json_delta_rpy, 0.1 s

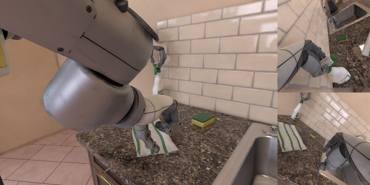R 630 -124 1079, 23 24 -94, 64 69 33, 23, tips 14 23 134, 16 78 136, 7 47 80, -11 44 71. L 684 524 1171, 0 0 -100, -90 43 0, 18, tips 16 -36 133, 24 -70 135, 6 -71 135, -11 -72 131. Camera 596 -445 1284, -3 96 -28, 100 1 -7

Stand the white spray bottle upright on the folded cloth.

{"left": {"position": {"x": -0.1, "y": -0.7, "z": 3.4}, "grip": 0.03}}
